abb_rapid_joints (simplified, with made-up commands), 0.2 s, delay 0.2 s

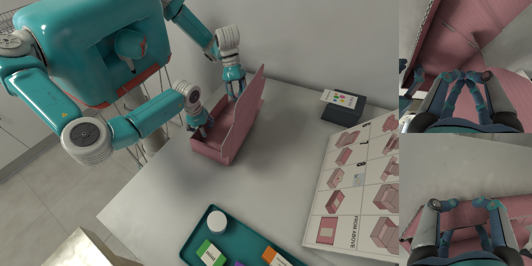R joints 65 21 -76 94 67 -74 34, 387 20 45, 2 21 -98, 64 75 17, 36, tips 0 -25 123, 24 0 123, 0 25 123, -25 0 123. L joints 31 24 -23 116 35 -104 -44, 462 163 125, 35 -21 -91, 5 98 -21, 7, tips 0 10 123, 9 0 123, 0 -10 123, -9 0 123. Torso joints 501. Base. Camera 720 -349 605, -45 47 -76, 80 59 -11
T_ROB_R: MoveAbsJ [65.3,20.7,-75.5,93.7,66.8,-73.8,34.4], v10, fine, tool0;
T_ROB_R: g_MoveTo 36.3;
T_ROB_R: Set_thumb [0.0,-24.8,123.1];
T_ROB_R: Set_index [24.2,0.0,123.1];
T_ROB_R: Set_middle [0.0,24.9,123.2];
T_ROB_R: Set_ring [-24.5,0.0,123.1];
T_ROB_L: MoveAbsJ [30.9,23.9,-23.3,115.6,35.4,-103.6,-44.3], v10, fine, tool0;
T_ROB_L: g_MoveTo 6.9;
T_ROB_L: Set_thumb [0.0,10.3,122.7];
T_ROB_L: Set_index [9.3,0.0,122.9];
T_ROB_L: Set_middle [0.0,-10.1,123.4];
T_ROB_L: Set_ring [-9.1,0.0,122.8];
Set_torso [500.9];
Set_base [0.0,0.0,0.0];

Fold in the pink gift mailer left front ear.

T_ROB_R: g_MoveTo 23.3;
T_ROB_R: Set_thumb [0.0,-16.6,121.1];
T_ROB_R: Set_index [13.9,0.0,120.6];
T_ROB_R: Set_middle [0.0,14.4,120.8];
T_ROB_R: Set_ring [-14.0,0.0,120.7];
T_ROB_L: Set_thumb [0.0,10.5,122.8];
T_ROB_L: Set_index [10.1,0.0,123.3];
T_ROB_L: Set_middle [0.0,-10.0,123.5];
T_ROB_L: Set_ring [-9.6,0.0,123.1];
